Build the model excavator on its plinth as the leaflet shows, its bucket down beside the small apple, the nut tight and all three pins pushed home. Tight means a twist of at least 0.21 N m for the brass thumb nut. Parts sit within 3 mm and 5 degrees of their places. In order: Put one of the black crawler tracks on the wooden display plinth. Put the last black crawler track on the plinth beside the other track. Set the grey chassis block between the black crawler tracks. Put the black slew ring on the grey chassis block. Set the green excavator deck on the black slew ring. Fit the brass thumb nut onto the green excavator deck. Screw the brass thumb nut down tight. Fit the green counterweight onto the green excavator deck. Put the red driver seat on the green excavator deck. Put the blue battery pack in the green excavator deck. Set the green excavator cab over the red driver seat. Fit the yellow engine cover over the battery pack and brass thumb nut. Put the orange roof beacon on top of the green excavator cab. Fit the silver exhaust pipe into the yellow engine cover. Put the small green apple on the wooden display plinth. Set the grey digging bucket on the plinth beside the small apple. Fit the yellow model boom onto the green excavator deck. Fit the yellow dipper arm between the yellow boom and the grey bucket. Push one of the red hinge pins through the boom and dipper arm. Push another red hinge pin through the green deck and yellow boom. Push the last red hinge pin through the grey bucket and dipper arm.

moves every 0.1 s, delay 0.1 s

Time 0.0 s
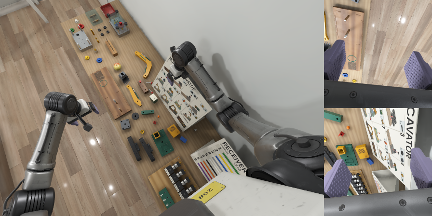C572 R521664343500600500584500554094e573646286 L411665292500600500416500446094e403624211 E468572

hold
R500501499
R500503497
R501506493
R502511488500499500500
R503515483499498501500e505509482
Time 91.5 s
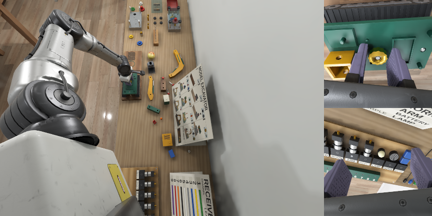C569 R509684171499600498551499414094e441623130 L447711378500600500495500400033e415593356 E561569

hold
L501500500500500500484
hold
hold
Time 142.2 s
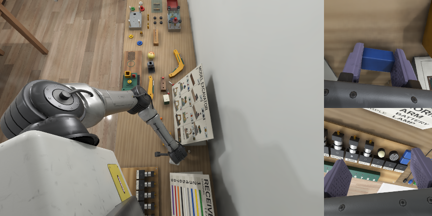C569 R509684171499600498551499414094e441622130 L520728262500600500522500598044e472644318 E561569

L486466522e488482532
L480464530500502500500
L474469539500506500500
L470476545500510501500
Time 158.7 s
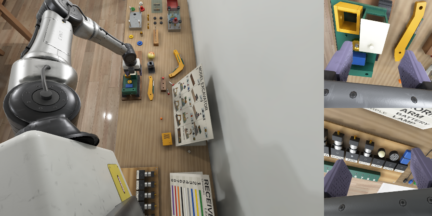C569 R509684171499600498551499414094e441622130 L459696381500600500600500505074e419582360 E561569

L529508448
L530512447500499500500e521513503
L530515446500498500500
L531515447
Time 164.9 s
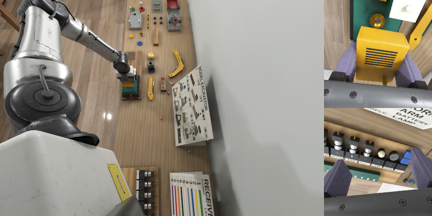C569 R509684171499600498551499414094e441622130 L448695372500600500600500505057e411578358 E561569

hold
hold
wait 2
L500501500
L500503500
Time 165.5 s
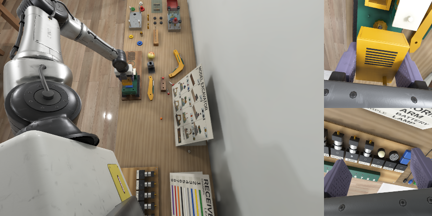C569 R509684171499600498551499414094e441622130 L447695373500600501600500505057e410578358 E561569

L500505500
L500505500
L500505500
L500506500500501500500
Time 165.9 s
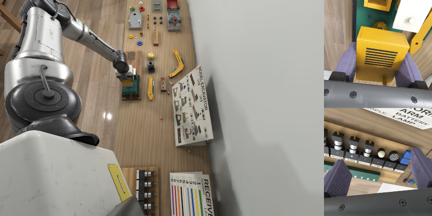C569 R509684171499600498551499414094e441622130 L447697373500600500600500505057e412579358 E561569

L500506500
L500505500
L500505501
L500506501
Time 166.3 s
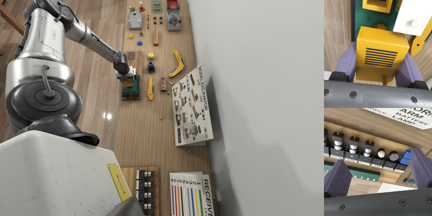C569 R509684171499600498551499414094e441622130 L447700373500600500600500504057e414581358 E561569

L500506500
L500505500e506502502
L500505500
L501505500
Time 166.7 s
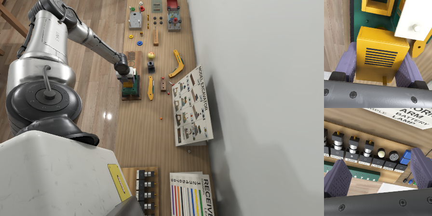C569 R509684171499600498551499414094e441623130 L447702373500600500600500505057e416582359 E561569

L499506499
L500505500
L500505501
L500505501
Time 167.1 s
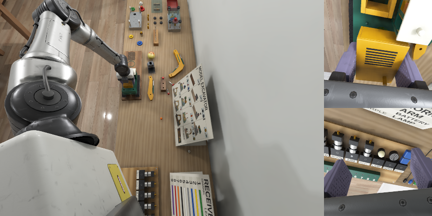C569 R509684171499600498551499414094e441622130 L447705373500600500600500505057e418584359 E561569

L500505500
L500505500
L500506500
L500506500
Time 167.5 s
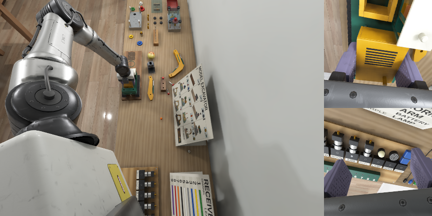C569 R509684171499600498551499414094e441622130 L447707374500600500600500505057e419586359 E561569

L500505500
L500505500
L500505500
L500505500
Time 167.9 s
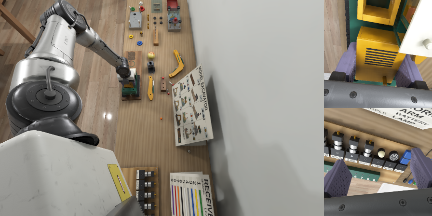C569 R509684171499600498551499414094e441622130 L447710373500600500600500505057e421588359 E561569

L500505500
L500507500
L500509500
L500511500
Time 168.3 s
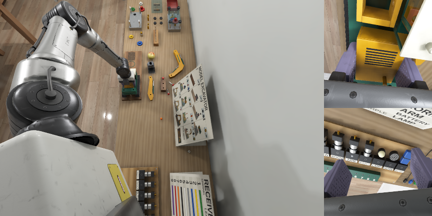C569 R509684171499600498551499414094e441623130 L447710373500600500600500505057e421588359 E561569

L500512500
L500500499
L500500500
hold
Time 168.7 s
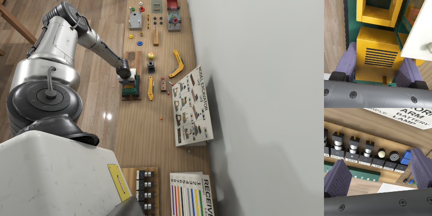C569 R509684171499600498551499414094e441623130 L447710373500600500600500505057e421588359 E561569

hold
hold
hold
L500500500
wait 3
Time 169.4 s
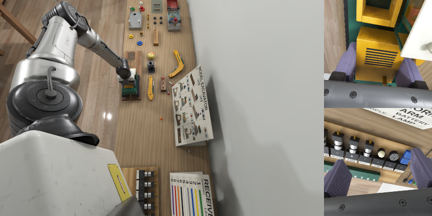C569 R509684171499600498551499414094e441622130 L447710373500600500600500505057e421588359 E561569

L500500500500500500510
hold
hold
hold
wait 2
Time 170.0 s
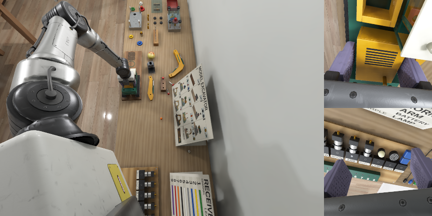C569 R509684171499600498551499414094e441622130 L447710373500600500600500505067e421588359 E561569

hold
L500497500
L500493501
L500487500
L501481497500499501500
L504477489500495501500
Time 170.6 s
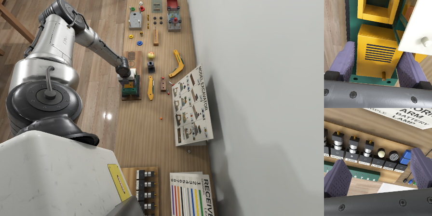C569 R509684171499600498551499414094e441622130 L447706373500600501600500505067e417584359 E561569

L509477480500491500500
L515484468500486500500
L521493457499482500500
L528505452499479500500
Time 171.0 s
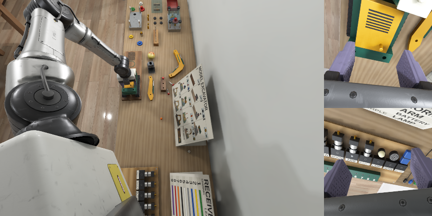C569 R509684171499600498551499414094e441622130 L452698362499600501598500521067e413580358 E561569

L532515451500476500500
L537522453500476499500
L540526456499476499500e537536500
L542529460499476500500
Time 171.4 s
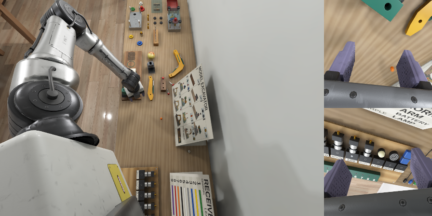C569 R509684171499600498551499414094e441623130 L467705342500600500585500553067e426593359 E561569

L545529465500476500500
L544527469500478500500
L543525474500480500500
L538522480500483500500
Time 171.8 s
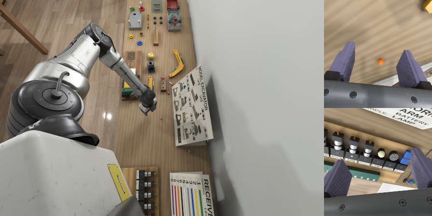C569 R509684171499600498551499414094e441622130 L486717327500600500562500578067e442611354 E561569

L530519485500487500500
L519514492500492500500
L510509496500496500500
L504505499
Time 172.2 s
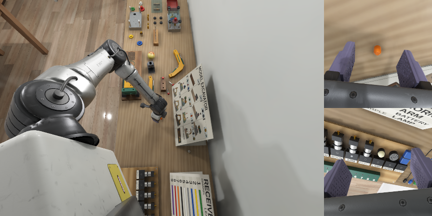C569 R509684171499600498551499414094e441622130 L498725321499600500548501588067e450619349 E561569

L501502500
hold
hold
L502503500500500500463
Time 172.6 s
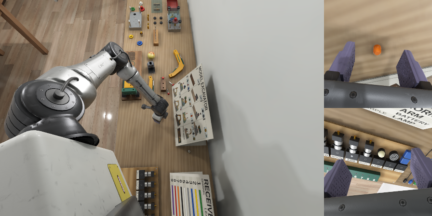C569 R509684171499600498551499414094e441622130 L498725321500600500547501588067e450619349 E561569

L504508499
L504513497
L503516498
L502514499
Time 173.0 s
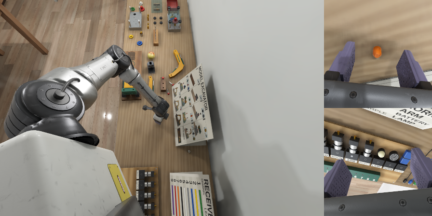C569 R509684171499600498551499414094e441622130 L500731321499600500547501588060e453622346 E561569

L501509499e506504496
L501504500e505501499
L501501500
hold
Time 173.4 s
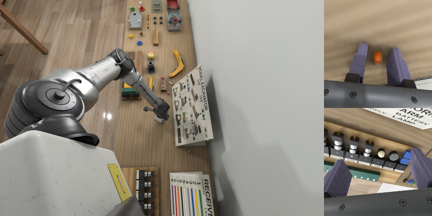C569 R509684171499600498551499414094e441623130 L500733320500600500547501588030e455624345 E561569

L499500500
hold
hold
L500500500500500500476
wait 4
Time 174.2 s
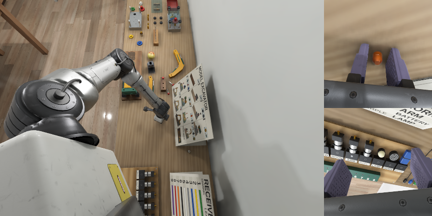C569 R509684171499600498551499414094e441622130 L500733320500600500547501588025e455624345 E561569

hold
hold
hold
L499498501
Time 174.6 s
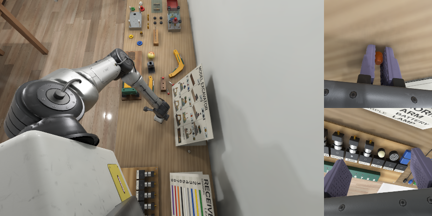C569 R509684171499600498551499414094e441622130 L500733320500600500547501588013e455624345 E561569

L498494503
L494488509
L488482518
L480477529500499500500
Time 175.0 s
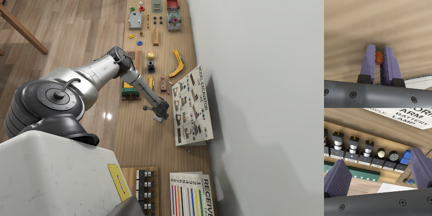C569 R509684171499600498551499414094e441622130 L497728324500600500547500588013e451619349 E561569

L473472540
L469470546
L467469548
L467470549
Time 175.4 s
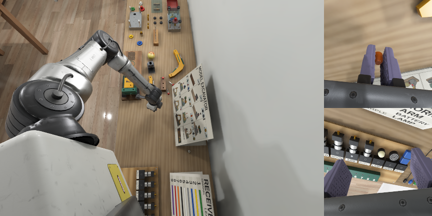C569 R509684171499600498551499414094e441622130 L486717341500600500546500589013e436604357 E561569

L467470549500499500500e470462510
L467470549
L467470549
L466473549
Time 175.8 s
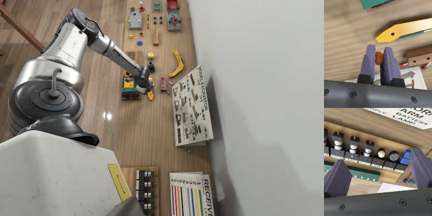C569 R509684171499600498551499414094e441622130 L472704362500600500546500589013e423589360 E561569

L468478547
L472485542
L477491535
L482496526
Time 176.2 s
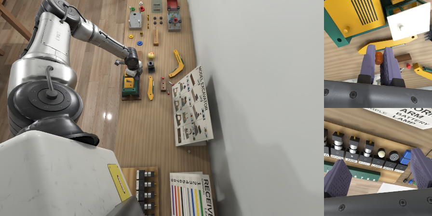C569 R509684171499600498551499414094e441622130 L458695381500600500545500589013e416582359 E561569

L488499517
L494501509
hold
hold
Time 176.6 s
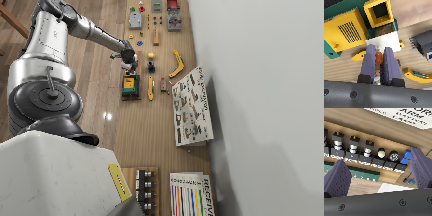C569 R509684171499600498551499414094e441622130 L454695388500600500545500589013e416582359 E561569

L500500500
hold
L500501500
L500504500
L499505499
L499505499
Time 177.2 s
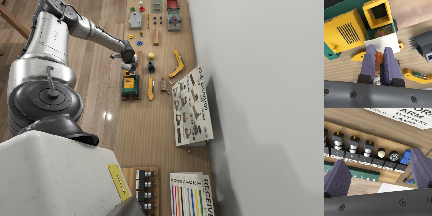C569 R509684171499600498551499414094e441622130 L454696388500600500546500589013e416583359 E561569

L500505500
L500506500
L500506500
L500508500
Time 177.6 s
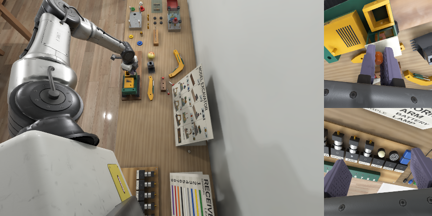C569 R509684171499600498551499414094e441622130 L454697388500600500546500589013e417584359 E561569

L500510500
L500512500
L501513499
L500510500
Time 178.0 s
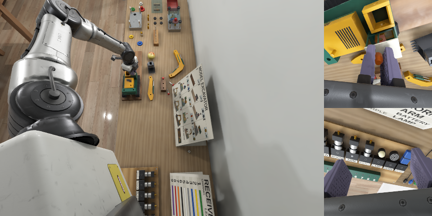C569 R509684171499600498551499414094e441623130 L454699388500600499545501589013e418586359 E561569

hold
L500507500
L500505500
L500502500
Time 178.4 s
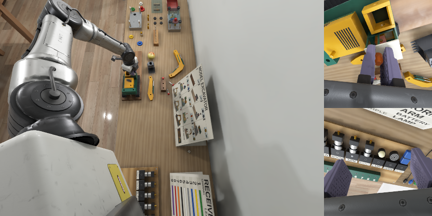C569 R509684171499600498551499414094e441623130 L454699388500600499546501589013e418586359 E561569

L501501500
hold
hold
L500501500500500500514
hold
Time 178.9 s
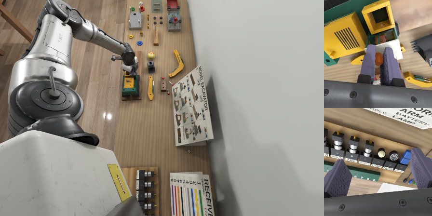C569 R509684171499600498551499414094e441622130 L454699388499600500546500589013e418585359 E561569

hold
hold
hold
L501501501
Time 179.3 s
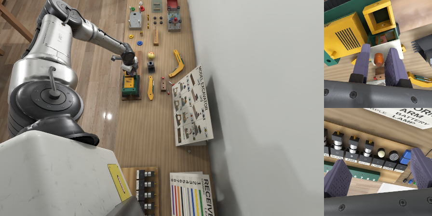C569 R509684171499600498551499414094e441622130 L454699388499600500546501589026e418585359 E561569

L501498501
L501494501
L500487500
L500479499
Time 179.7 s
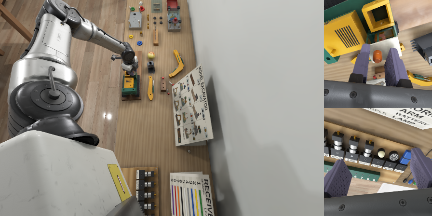C569 R509684171499600498551499414094e441622130 L454696388500600500546500589027e416583359 E561569

L503476494500501500500
L508477485501503500500
L513484472501505501500
L519494460502506502500
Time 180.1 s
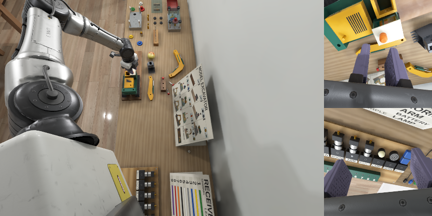C569 R509684171499600498551499414094e441622130 L457687381499600501549500587027e411577358 E561569

L524502450502507503500
L527507445502507503500e514510504
L527510443502507502500e520515505
L528511442502507502500e526520505
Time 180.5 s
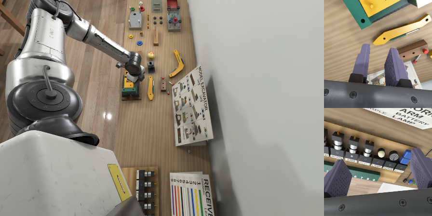C569 R509684171499600498551499414094e441623130 L468689358495600505558498581027e416582359 E561569

L527512441501507503500
L528512441501506502500
L528512441502506502500
L528511441502507502500
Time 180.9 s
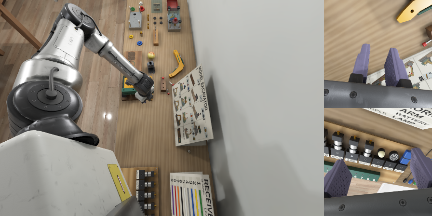C569 R509684171499600498551499414094e441622130 L482695329492599509567498574027e431594360 E561569

L528511442502507502500
L527511442502506503500
L527512441502506503500e551538481
L528512441502507502500e553536476
